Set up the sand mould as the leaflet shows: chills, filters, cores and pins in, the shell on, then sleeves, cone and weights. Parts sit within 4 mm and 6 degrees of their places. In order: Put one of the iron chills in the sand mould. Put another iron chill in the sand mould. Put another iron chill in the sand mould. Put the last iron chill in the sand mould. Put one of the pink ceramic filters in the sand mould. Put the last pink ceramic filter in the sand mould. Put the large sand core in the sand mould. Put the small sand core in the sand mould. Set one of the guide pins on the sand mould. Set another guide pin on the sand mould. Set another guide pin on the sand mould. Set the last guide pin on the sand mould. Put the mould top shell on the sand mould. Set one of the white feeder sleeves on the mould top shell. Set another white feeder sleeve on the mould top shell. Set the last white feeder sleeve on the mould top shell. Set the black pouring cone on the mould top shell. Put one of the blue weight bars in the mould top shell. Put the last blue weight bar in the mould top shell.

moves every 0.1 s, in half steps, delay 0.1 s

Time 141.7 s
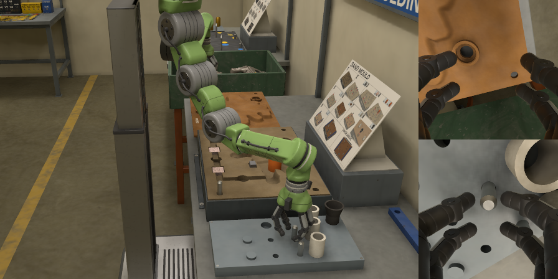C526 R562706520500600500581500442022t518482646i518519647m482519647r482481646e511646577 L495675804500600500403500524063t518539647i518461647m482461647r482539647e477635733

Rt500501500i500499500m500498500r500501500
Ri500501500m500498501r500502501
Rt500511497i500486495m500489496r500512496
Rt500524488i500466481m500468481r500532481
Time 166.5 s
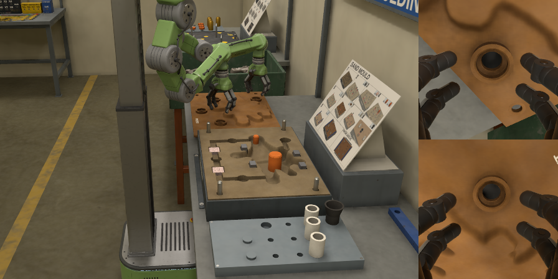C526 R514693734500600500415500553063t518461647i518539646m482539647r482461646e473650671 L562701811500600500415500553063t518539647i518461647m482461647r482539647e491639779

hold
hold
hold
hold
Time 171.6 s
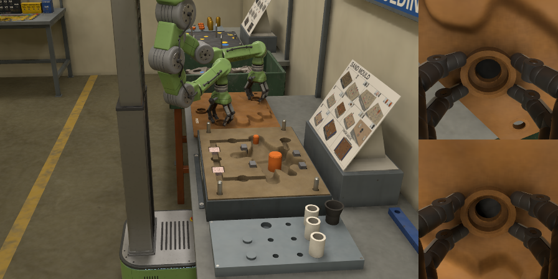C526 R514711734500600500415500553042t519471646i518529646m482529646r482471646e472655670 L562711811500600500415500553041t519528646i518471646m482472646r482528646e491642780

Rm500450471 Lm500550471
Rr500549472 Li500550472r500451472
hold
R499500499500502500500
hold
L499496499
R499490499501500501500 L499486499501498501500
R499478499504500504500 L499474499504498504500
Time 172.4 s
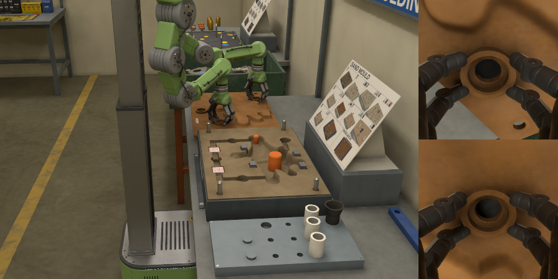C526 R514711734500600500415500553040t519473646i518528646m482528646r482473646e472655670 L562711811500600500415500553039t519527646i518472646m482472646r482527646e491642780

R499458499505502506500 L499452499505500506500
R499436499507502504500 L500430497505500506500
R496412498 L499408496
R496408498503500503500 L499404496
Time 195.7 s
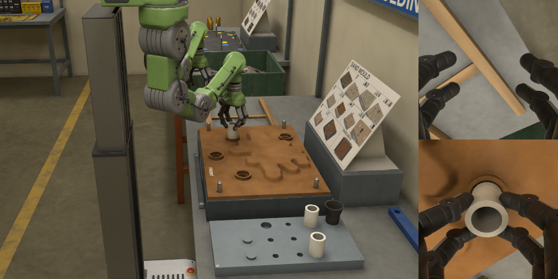C526 R525686665500600500418500557024t519479645i518519645m482514645r482483645e488640599 L488676758500600500415500553063t518539646i518460646m482461646r482539647e468634686

Ri502478490m502488495r502516494
Ri502478490m502488495r502516494
Ri502478490m502488495r502516494
Ri502478490m502488495r502516493
R499500499t499508497i501486495m501492497r501510496
R499502499t500501500i500498500m500499500r500502500
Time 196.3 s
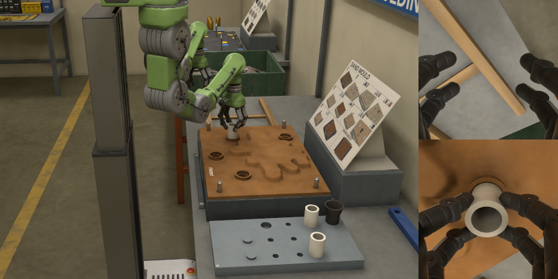C526 R525687665500600500418500557024t519479645i518519645m482514645r482483645e488640599 L488676758500600500415500553063t518539646i518460646m482461646r482539647e468634686

R499502499t500499500i500501500m500501500r500499500
Rt500499500i500501500m500501500r500499500
Rt500498500i500501500m500502500r500498500
Rt500498500i500502500m500502500r500498500
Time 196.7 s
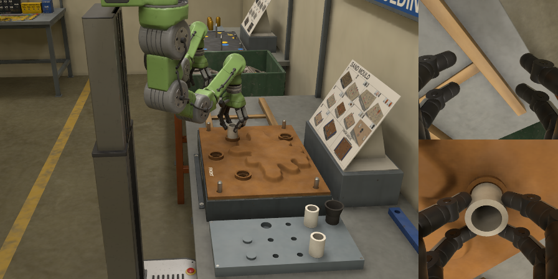C526 R525687665500600500418500557029t519476646i518521646m482516645r482481645e488640599 L488676758500600500415500553063t518539646i518460646m482461646r482539647e468634686

Rt499495500i500506500m500510500r500492500
Rt499494501i500507500m500512501r500490501
Rt499496501m500509501r500493501
R499488496t500500501
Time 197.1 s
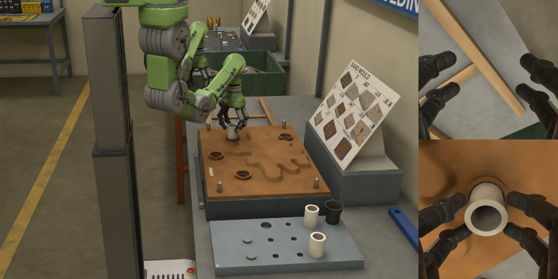C526 R525687665500600500418500557040t518471646i518527646m482526646r482473646e488640599 L488676757500600500415500553063t518539646i518460646m482461646r482539647e468634686

R499458496
R505444479i500500501
R522460444500502500500
R537486411499504501500
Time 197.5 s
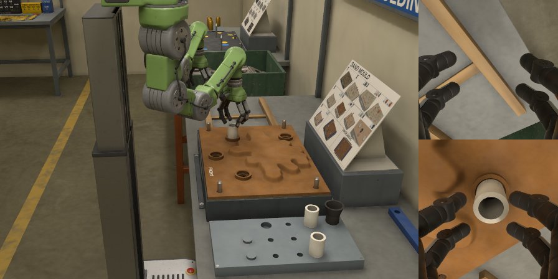C526 R527679660500600501418500558041t519472647i518529647m482528646r482472646e488638596 L488676758500600500415500553063t518539646i518460646m482461646r482539647e468634686

R546500397499508501500
R546506394500510500500
R543510397500510500500
R545510398497508500500
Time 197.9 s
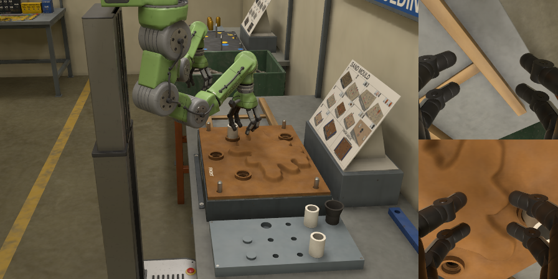C526 R537680639500600502422499563041t519472647i518528647m482528646r482472646e486639584 L488676757500600500415500553063t518539646i518460646m482461646r482539647e468634686

R545510398497508500500
R546510397497510500500
R545510395497510500500
R545508395499510499500
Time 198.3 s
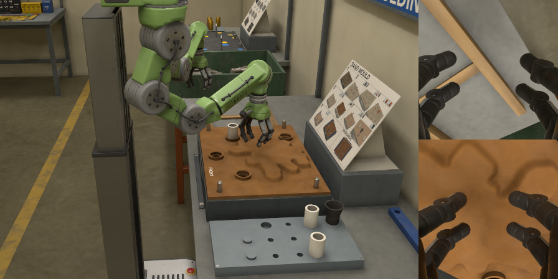C526 R545682621499600501426499567041t519472647i518528647m482528646r482472646e484640579 L488676758500600500415500553063t518539646i518460646m482461646r482539647e468634686

R545508395499510499500e498494477
R545510395499510499500
R546510397499510499500
R545510395497510500500
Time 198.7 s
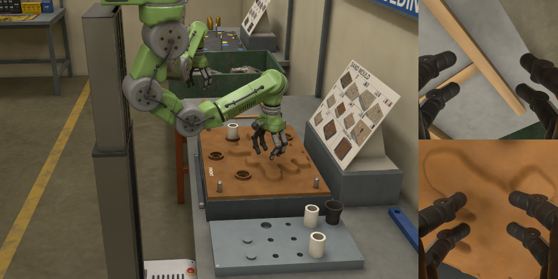C526 R554683599499600501431499572041t519472647i518528647m482528646r482472646e484639574 L488676757500600500415500553063t518539646i518460646m482461646r482539647e468634686

R546508397497508500500
R546508397499508499500
R545510395497510497500
R543510394499510499500
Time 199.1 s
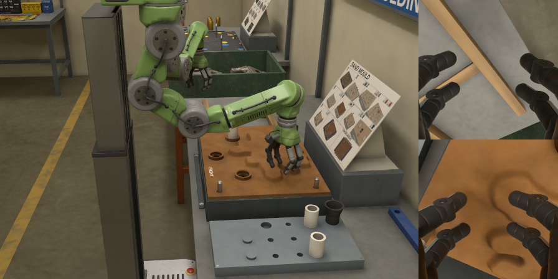C526 R564685578499600501435499576041t519472647i518528647m482528646r482472646e489639571 L488676758500600500415500553063t518539646i518460646m482461646r482539647e468634686

R546508394499510499500
R546508397499510499500
R543510400499508499500
R540514405497508500500
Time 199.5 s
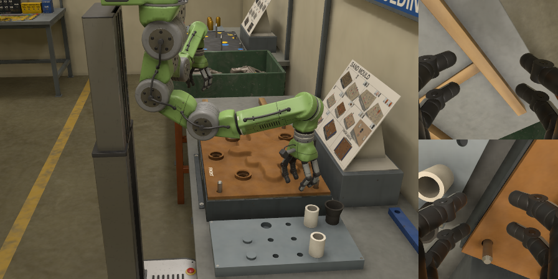C526 R574687557499600501441498581041t519472647i518528647m482528646r482472646e498638566 L488676757500600500415500553063t518539646i518460646m482461646r482539647e468634686

R534518419
R526524440497502497500
R515528464
R505526482
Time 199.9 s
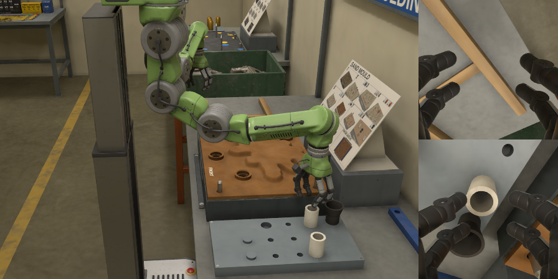C526 R581692542499600501443499582041t519472647i518528647m482528646r482472646e506637560 L488676757500600500415500553063t518539646i518460646m482461646r482539647e468634686

R500514494
hold
hold
hold
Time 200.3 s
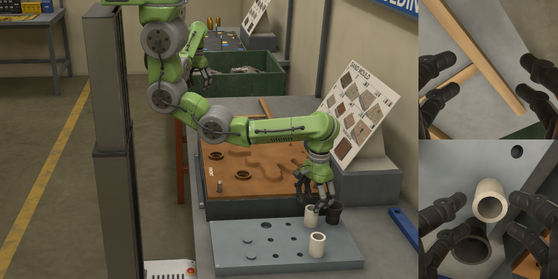C526 R581695541500600500443500582041t519472647i518528647m482528646r482472646e507638559 L488676757500600500415500553063t518539646i518460646m482461646r482539647e468634686

hold
R497516500
R497530503
R497536503
R499530499
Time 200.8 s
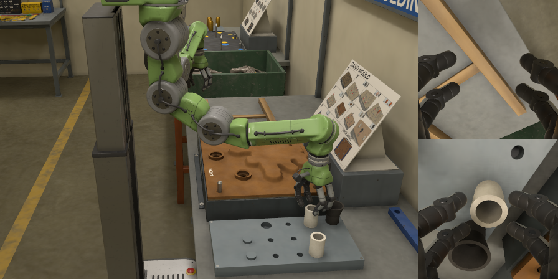C526 R581699541500600500443500582041t519472647i518528647m482528646r482472646e506640560 L488676757500600500415500553063t518539646i518460646m482461646r482539647e468634686

R499518499
hold
hold
hold
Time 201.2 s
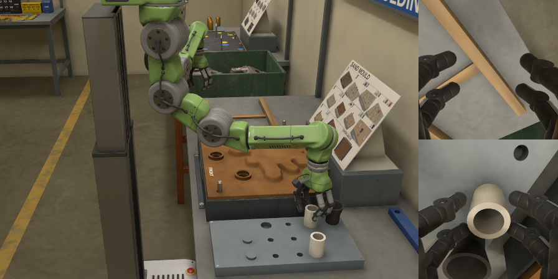C526 R581702541500600500443500582041t519472647i518528647m482528646r482472646e506641560 L488676757500600500415500553063t518539646i518460646m482461646r482539647e468634686

hold
Rt500503500i500497500m500498501r500502500
Rt500509500i500491500m500493501r500508500
Rt500512500i500488500m500489500r500512500
Rt500502500i500497500m500498500r500502500
Rt500505498i500491497m500491497r500508498
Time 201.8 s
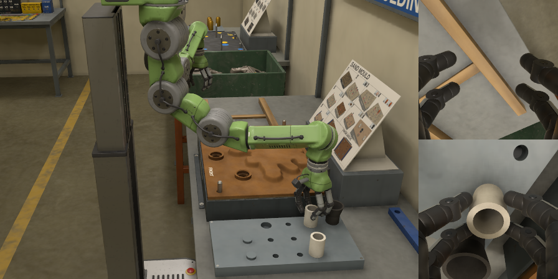C526 R581702541500600500443500582024t519481647i518520647m482521647r482479647e506641560 L488676757500600500415500553063t518539646i518460646m482461646r482539647e468634686

Rt500511495i500483493m500482493r500516494
Rt500517493i500476490m500475490r500524490
Ri500479491m500478491
hold
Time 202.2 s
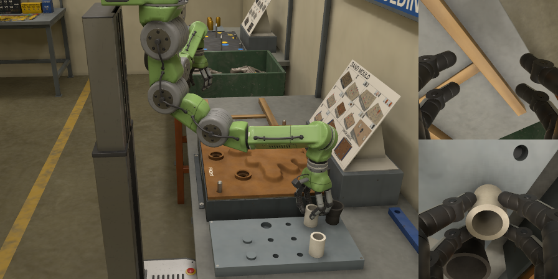C526 R581702541500600500443500582020t519482646i518517646m482518646r482480646e506641560 L488676757500600500415500553063t518539646i518460646m482461646r482539647e468634686

hold
R499468499
R497438500
R497412503
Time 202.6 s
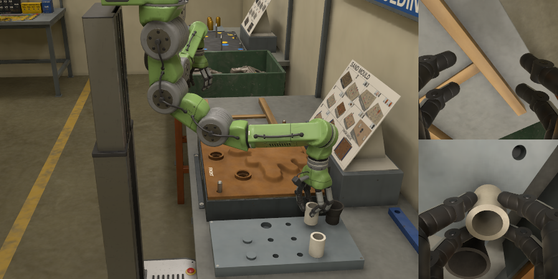C526 R581698541500600500443500582019t519482645i518517646m482518646r482481646e506640560 L488676757500600500415500553063t518539646i518460646m482461646r482539647e468634686

R491406511
R476424542
R458456575
R447476593e451496532 Le500502500
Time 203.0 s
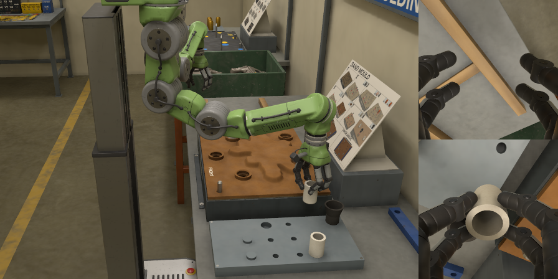C526 R576682550501600500443501582019t519483645i518517646m482518646r482481646e502636563 L488676757500600500415500553063t518539646i518460646m482461646r482539647e468634686

R447482596
R444484596
R439486593
R430486584
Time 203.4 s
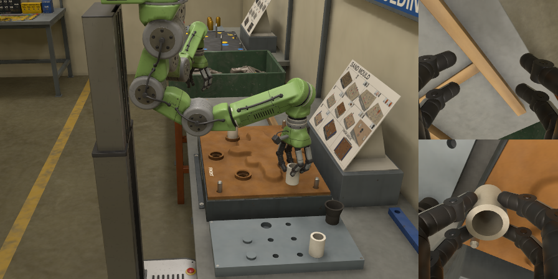C526 R565678570501600499443501582019t519483645i518517646m482518646r482481646e490636569 L488676758500600500415500553063t518539646i518460646m482461646r482539647e468634686

R421486574
R410486562
R402488553
R398490543
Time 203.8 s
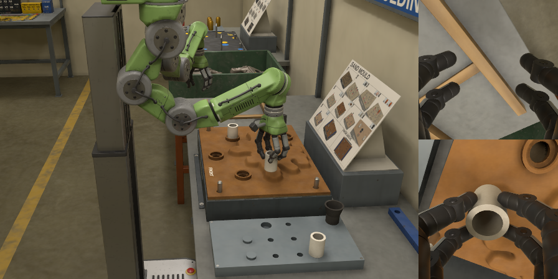C526 R548675584501600499443501582019t519483645i518517646m482518646r482481646e475636569 L488676757500600500415500553063t518539646i518460646m482461646r482539647e468634686

R404496535
R425512526
R451532515
R476540506
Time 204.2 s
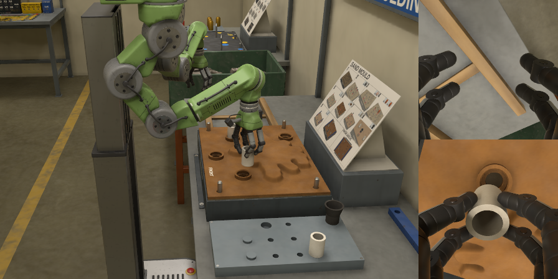C526 R533676589501600499443501582019t519483645i518517646m482518646r482481646e464637566 L487676757500600500415500553063t518539646i518460646m482461646r482539647e468634686

R493538501
R499522499
R499508499
hold
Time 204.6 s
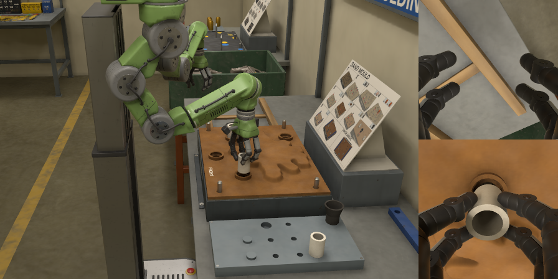C526 R531683590500600500443500582019t519483645i518517646m482518646r482481646e461641565 L488676757500600500415500553063t518539646i518460646m482461646r482539647e468634686

Rt499514494i501480491m501480491r501523490
R497500497
R496504496
R495506494
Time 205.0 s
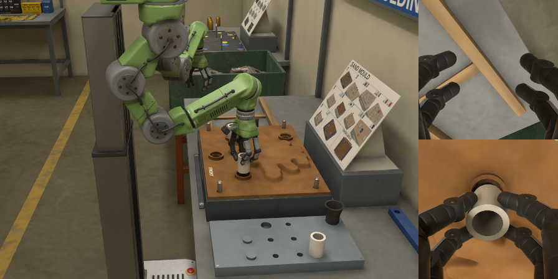C526 R531683590500600500443500582019t519483645i518517645m482518645r482481646e461641565 L488676757500600500415500553063t518539646i518460646m482461646r482539647e468634686

R496508496
R497510497
R499512499i501480492m501480492r501523491
R499512499i501480492m501480492r501523491
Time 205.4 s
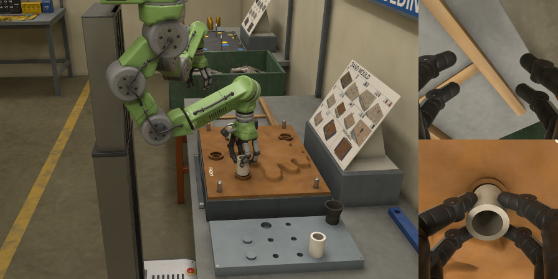C526 R530685589500600500443500582019t519483645i518517646m482518645r482481646e460642565 L488676757500600500415500553063t518539646i518460646m482461646r482539647e468634686

R499512499i501480492m501480492r501523490
R499510499
R499508499i501480491m501480491r501523490
Ri501480491m501480491r501523490e492484497
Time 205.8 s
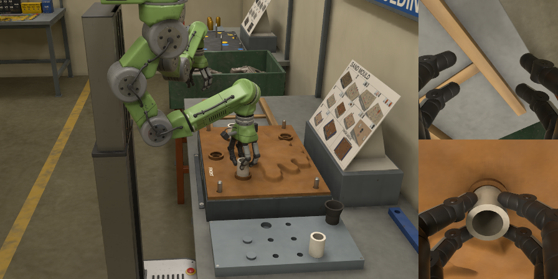C526 R530687589500600500443500582019t519483645i518517646m482518645r482481645e460643565 L488676757500600500415500553063t518539646i518460646m482461646r482539647e468634686

Ri501480491m501480491r501523490e492482497
Ri501480492m501480492r501523490
Ri501480492m501480492r501523490
Rt499512495i501483493m501483493r501519492
R499500499t500505499i501493498m501492498r501508498
R499502499t500499500i500501500m500501500r500499500
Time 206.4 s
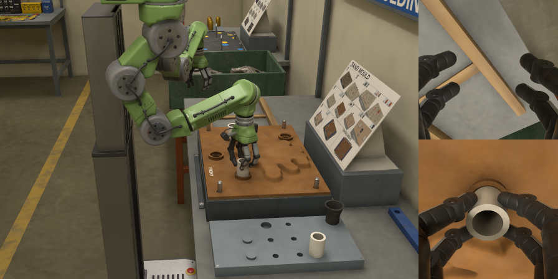C526 R530688589500600500443500582019t519483645i518517646m482518645r482481645e460642565 L488676757500600500415500553063t518539646i518460646m482461646r482539647e468634686

Rt500499500
Rt500498500i500501500m500501500r500499500
Rt500498500i500502500m500502500r500498500
R499502499t500496500i500505500m500504500r500496500
Rt499492500i500509500m500508500r500492500
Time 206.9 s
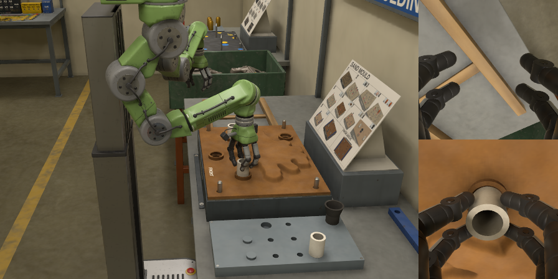C526 R530688590500600500443500582026t519479646i518520646m482521646r482478646e460642565 L488676757500600500415500553063t518539646i518460646m482461646r482539647e468634686

hold
R499496499r500497500
R500474497500500497500t500499501
R502448496m500500501r500500501
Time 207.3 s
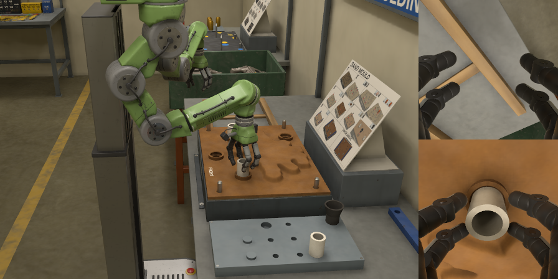C526 R530687589500600500443500582041t518472646i518528646m482528646r482471646e460642565 L488676757500600500415500553063t518539646i518460646m482461646r482539647e468634686

R530448488
R567470478
R594490472
R602500468
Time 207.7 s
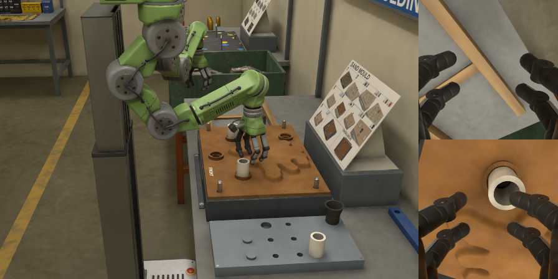C526 R542679586501600500443500582041t519472647i518529646m482528647r482471647e470638568 L487676757500600500415500553063t518539646i518460646m482461646r482539647e468634686

R600506461
R596510454
R583510439
R566510422
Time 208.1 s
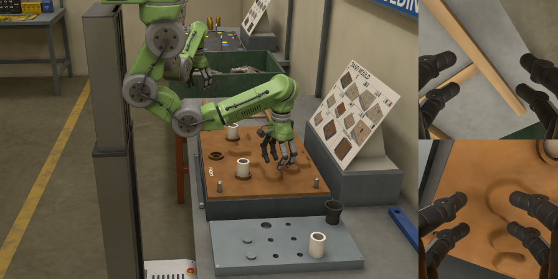C526 R560681578500600500443500582041t519472647i518529646m482528647r482471647e484638570 L488676757500600500415500553063t518539646i518460646m482461646r482539647e468634686

R547512407
R533512398
R522512395
R515512393
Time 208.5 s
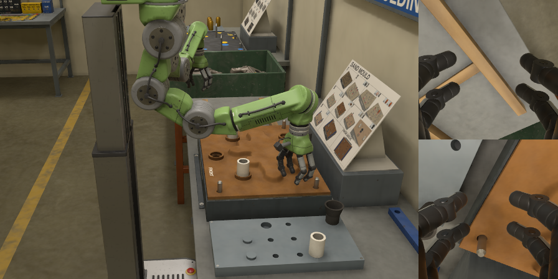C526 R570683559500600501443500582041t519472647i518529646m482528647r482471647e494637567 L488676757500600500415500553063t518539646i518460646m482461646r482539647e468634686

R514512392
R514512392
R515512393
R514512394
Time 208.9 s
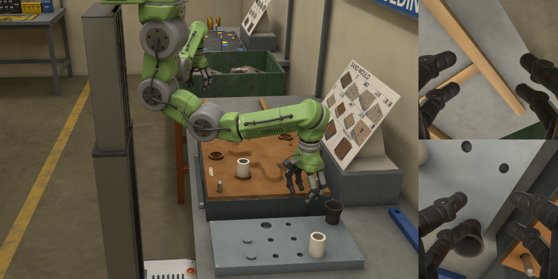C526 R573686537500600501443500582041t519472647i518529646m482528647r482471647e500636560 L488676757500600500415500553063t518539646i518460646m482461646r482539647e468634686

R515512396
R513516400
R510520411
R508524427
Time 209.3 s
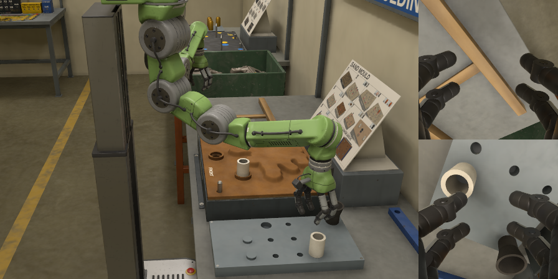C526 R577689515500600501443500582041t519472647i518529646m482528647r482471647e507634551 L488676757500600500415500553063t518539646i518460646m482461646r482539647e468634686

R507528452
R502530476
R499522493
hold
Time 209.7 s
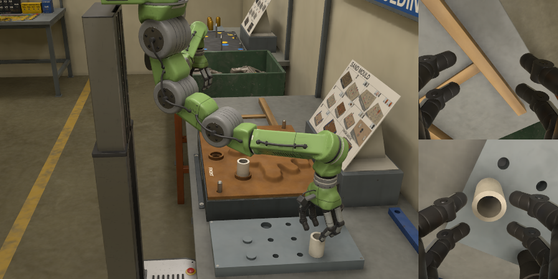C526 R578695506500600501443500582041t519472647i518529646m482528647r482471647e511633545 L488676757500600500415500553063t518539646i518460646m482461646r482539647e468634686

hold
hold
hold
hold
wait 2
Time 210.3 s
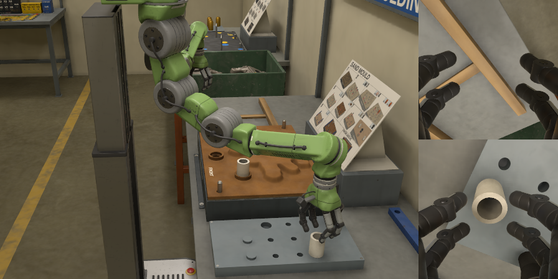C526 R578695506501600500443501582041t519472647i518529646m482528647r482471647e511634545 L488676757500600500415500553063t518539646i518460646m482461646r482539647e468634686

hold
R498514504501500501500
R498530507
R498534504
R500528500
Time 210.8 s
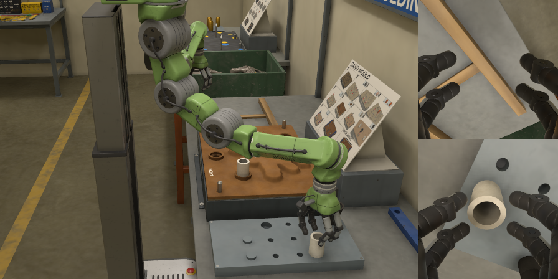C526 R578699507500600501443499582041t519472647i518529646m482528647r482471647e511635545 L488676757500600500415500553063t518539646i518460646m482461646r482539647e468634686

R499516499
hold
hold
hold
